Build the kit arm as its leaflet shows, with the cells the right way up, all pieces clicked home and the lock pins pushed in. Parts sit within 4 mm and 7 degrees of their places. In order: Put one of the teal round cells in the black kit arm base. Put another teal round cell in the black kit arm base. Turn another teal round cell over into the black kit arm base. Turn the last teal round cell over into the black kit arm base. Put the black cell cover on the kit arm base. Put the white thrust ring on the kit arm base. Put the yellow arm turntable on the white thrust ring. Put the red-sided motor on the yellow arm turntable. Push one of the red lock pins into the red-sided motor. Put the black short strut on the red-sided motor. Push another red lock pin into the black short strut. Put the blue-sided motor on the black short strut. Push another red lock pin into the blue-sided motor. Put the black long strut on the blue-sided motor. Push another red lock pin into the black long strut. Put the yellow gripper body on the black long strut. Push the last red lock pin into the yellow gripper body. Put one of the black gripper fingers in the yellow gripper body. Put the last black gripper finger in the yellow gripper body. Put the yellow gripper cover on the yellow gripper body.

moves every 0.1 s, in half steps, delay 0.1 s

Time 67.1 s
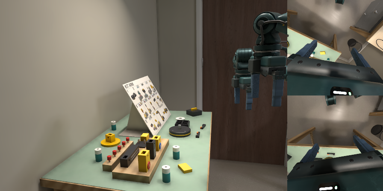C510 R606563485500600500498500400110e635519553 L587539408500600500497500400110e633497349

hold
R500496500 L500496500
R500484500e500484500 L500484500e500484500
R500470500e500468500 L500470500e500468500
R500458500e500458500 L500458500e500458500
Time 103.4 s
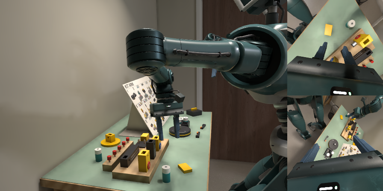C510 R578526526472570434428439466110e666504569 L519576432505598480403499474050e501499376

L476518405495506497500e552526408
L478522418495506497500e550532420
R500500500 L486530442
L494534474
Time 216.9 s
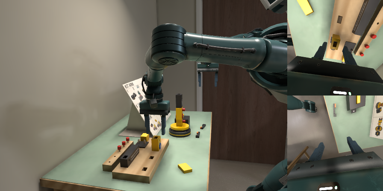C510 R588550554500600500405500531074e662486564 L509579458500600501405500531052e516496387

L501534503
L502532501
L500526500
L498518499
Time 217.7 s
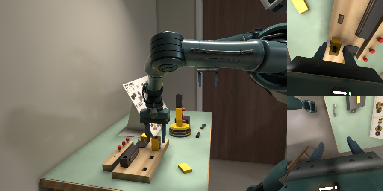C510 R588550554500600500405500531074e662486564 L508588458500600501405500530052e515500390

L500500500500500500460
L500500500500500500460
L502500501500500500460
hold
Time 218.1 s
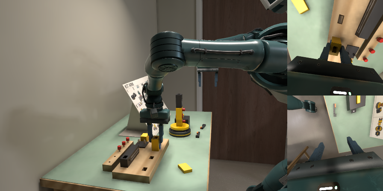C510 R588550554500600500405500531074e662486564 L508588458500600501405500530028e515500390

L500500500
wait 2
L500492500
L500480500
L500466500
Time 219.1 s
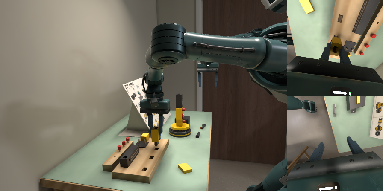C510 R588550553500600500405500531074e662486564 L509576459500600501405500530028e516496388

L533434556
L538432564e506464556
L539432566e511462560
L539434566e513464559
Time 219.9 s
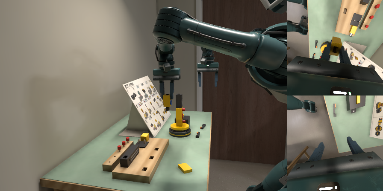C510 R588550554500600500405500531074e662486564 L525548486500600500405500530028e520482410

L543444576e534474573
L545446577e540474574
L545450577e543482573
L543462568500502500500e541490567
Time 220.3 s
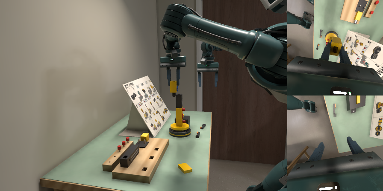C510 R588550554500600500405500531074e662486564 L535536503500600500405500530028e527477426

L536474560
L522498539
L509520516
L502518505
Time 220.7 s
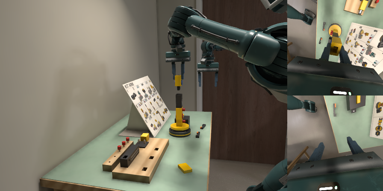C510 R588550554500600500405500531074e662486564 L542533514500600500405500531028e534477438

hold
hold
hold
L501506498
L501514498501500503500
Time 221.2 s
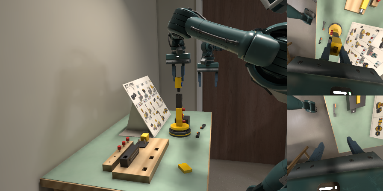C510 R588550554500600500405500531074e662486564 L542535514500600500405500531028e534478439

L500516500
L500514500
L502512501
L500508500
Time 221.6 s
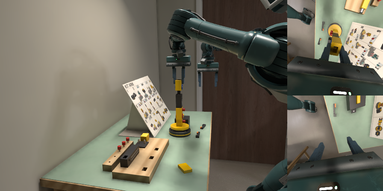C510 R588550554500600500405500531074e662486564 L542538514499600501405499531028e533479439

hold
hold
hold
L500508500
L500516500
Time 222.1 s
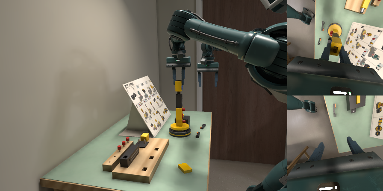C510 R588550554500600500405500531074e662486564 L542539514499600501405499531028e533479439

L501520498
L501522498
L500520500498500499500e501504503
L500518500
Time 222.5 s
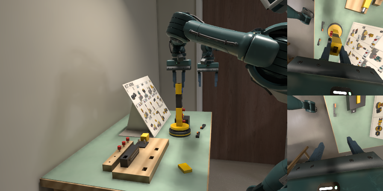C510 R588550554500600500405500531074e662486564 L542543514499600501405499531028e532481439

L500522500
L498524499
hold
hold
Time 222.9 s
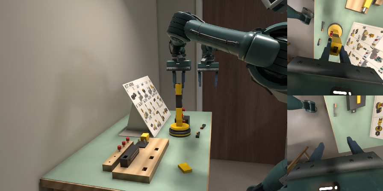C510 R588550553500600500405500531074e662486564 L542543514499600501405499531028e533481439

L501516498
L501508498
L501502498
L501494498
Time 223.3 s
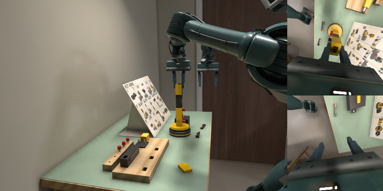C510 R588551554500600500405500531074e662486564 L542543514500600501405499531028e532481439

hold
hold
hold
L501498498500500500500
hold
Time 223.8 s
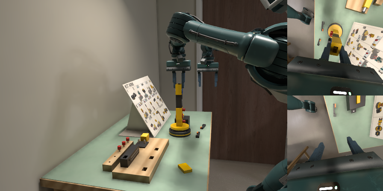C510 R588550554500600500405500531074e662486564 L542543514500600501405500531028e532481439

hold
hold
L500500500
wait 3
L501500498500500500518
hold
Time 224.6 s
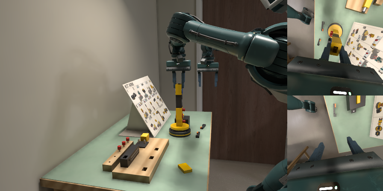C510 R588550554500600500405500531074e662486564 L542543514500600501405500531028e532481439

hold
hold
hold
hold
L500484500
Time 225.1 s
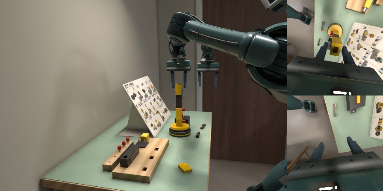C510 R588550554500600500405500531074e662486564 L542543514500600501405500531046e532481439

L500468500499500502500
L498452499
L494448494499502502487
L473468479496502503500
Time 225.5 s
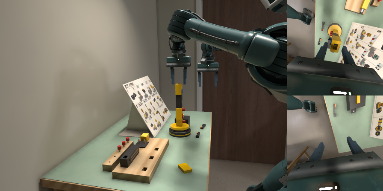C510 R588550554500600500405500531074e662486564 L542537514499600500405499531046e533479439

L448498461493504505500e486492472
L429522446491506509500e477498463
L423532440490506510500e473506458
L420538437489506512500e472510460
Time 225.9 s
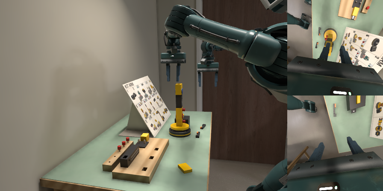C510 R588550554500600500405500531074e662486564 L532535506495600496406496534033e531477433

L420540437487506511500e475512462
L422542438484506512500e480514469
L422544438483506511500e484516475
L424544439480506512500
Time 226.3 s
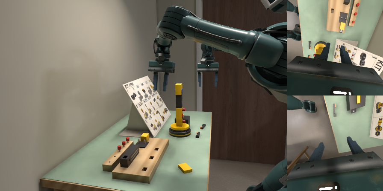C510 R588550553500600500405500531074e662486564 L515543492486598487408492539033e525479425

L426546440480506512500
L426550440475506512500
L426552440474506511500e493524505
L428552441471506512500
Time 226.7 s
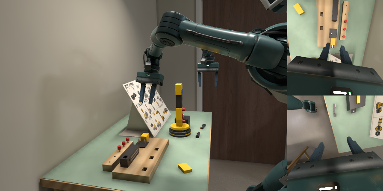C510 R588550553500600500405500531074e662486564 L498554479477593473411491545033e522484421

L428552441469508511500
L431554442469508511500e490556510
L433554443468506512500e491566509
L436556445471506512500e493566512
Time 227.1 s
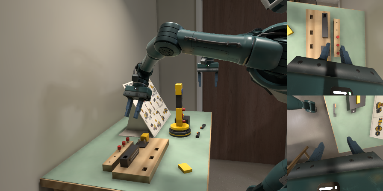C510 R588550554500600500405500531074e662486564 L482565466468583454414495551033e520493423

L443556454475506509500e500560513
L463550471485504508500e501550512
L483542489494502503500e502542505
L496524498e501526503
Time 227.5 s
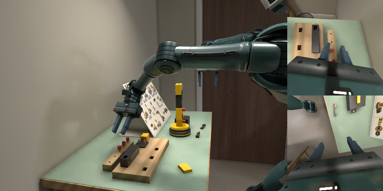C510 R588550554500600500405500531074e662486564 L471577456462571441416499554033e520506426

hold
L500498500
hold
L500502500
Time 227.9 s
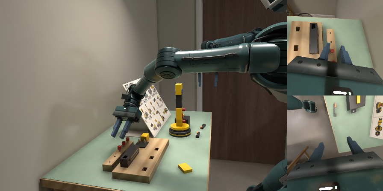C510 R588550553500600500405500531074e662486564 L470580456461571441416499554033e520509426

L500508500
L500516500
L500526500499500497500
L502532501500500496500
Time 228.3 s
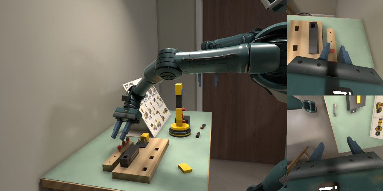C510 R588550553500600500405500531074e662486564 L470582455461571441416499554033e520510426

L502534501
L500530500
L500522500
L500514500
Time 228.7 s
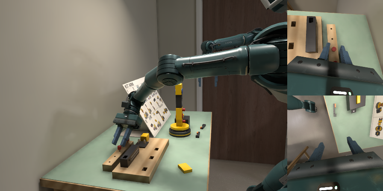C510 R588550554500600500405500531074e662486564 L470589455463572441416501554033e521515428

L500506500
hold
L500500500500500500467
L500500500
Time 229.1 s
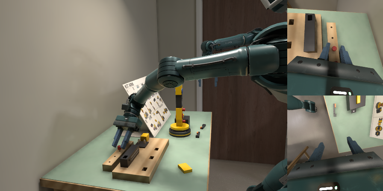C510 R588550554500600500405500531074e662486564 L470591455463572441416501554033e521517428

hold
hold
hold
hold
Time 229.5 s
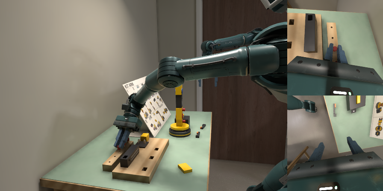C510 R588550554500600500405500531074e662486564 L470591455463572441416501554014e521517428

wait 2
L500490500
L500478500
L500462500
L502452501502498501500
